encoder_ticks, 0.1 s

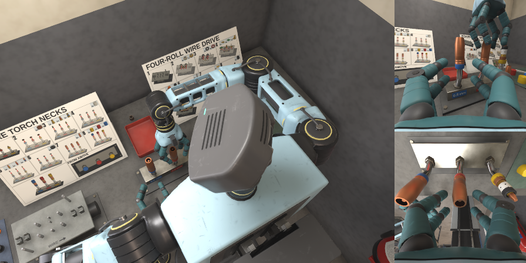R joints 82 12 -91 97 -83 90 -5, 339 35 180, -26 0 -97, 0 -100 0, 42, tips 19 -29 131, 19 29 131, -19 29 131, -19 -29 131. L joints 29 55 -121 111 -101 -91 -141, 290 151 120, 90 -38 22, -39 -92 0, 42, tips 19 29 131, 19 -30 132, -19 -29 131, -19 29 131. Torso joints 781. Base. Camera -88 165 1079, 45 -23 -86, -49 -87 -2
2980,2187,1013,3155,1101,3068,1988,42,19,-29,131,19,29,131,-19,29,131,-19,-29,131,2380,2676,675,3314,896,1007,449,42,19,29,131,19,-30,132,-19,-29,131,-19,29,131,781,0,0,2048

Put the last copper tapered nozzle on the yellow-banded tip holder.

3008,2197,1041,3167,1133,3098,1998,42,19,-29,131,19,29,131,-19,29,131,-19,-29,131,2380,2676,675,3314,896,1007,449,42,19,29,131,19,-29,131,-19,-28,131,-19,29,131,781,0,0,2048
